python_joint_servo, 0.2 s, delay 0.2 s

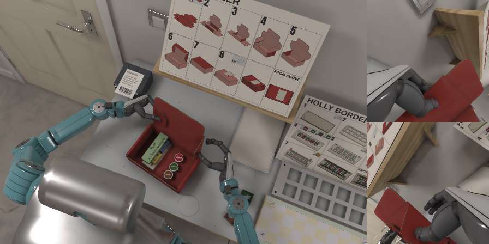R joints 3 51 -30 118 132 -5 3, 429 -127 1019, 15 99 -1, 98 -15 -10, 43, tips 16 18 124, 21 77 125, 4 76 125. L joints 23 35 -33 96 119 -32 13, 477 68 1018, -15 -99 0, -99 15 9, 1, tips 16 -30 123, 21 -46 124, 4 -46 125. Torso joints 360. Base. Camera 9 -245 2281, 35 17 -92, 44 -90 0
right.servo_j([0.060, 0.884, -0.517, 2.051, 2.308, -0.088, 0.057])
right.gripper.move(0.043)
right.move_thumb(0.016, 0.018, 0.124)
right.move_index(0.021, 0.077, 0.125)
right.move_middle(0.004, 0.076, 0.125)
left.servo_j([0.395, 0.613, -0.576, 1.679, 2.085, -0.552, 0.231])
left.gripper.move(0.001)
left.move_thumb(0.016, -0.030, 0.123)
left.move_index(0.021, -0.046, 0.124)
left.move_middle(0.004, -0.046, 0.125)
torso.move(0.360)
base.move(0.000, 0.000, 0.000)

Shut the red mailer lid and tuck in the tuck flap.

right.servo_j([0.199, 0.876, -0.684, 2.041, 2.292, 0.011, 0.084])
right.gripper.move(0.045)
right.move_thumb(0.014, 0.016, 0.124)
right.move_index(0.022, 0.077, 0.125)
left.servo_j([0.394, 0.613, -0.578, 1.675, 2.083, -0.553, 0.228])
left.gripper.move(0.000)
left.move_thumb(0.019, -0.062, 0.108)
left.move_index(0.018, -0.026, 0.113)
left.move_middle(0.005, -0.033, 0.117)
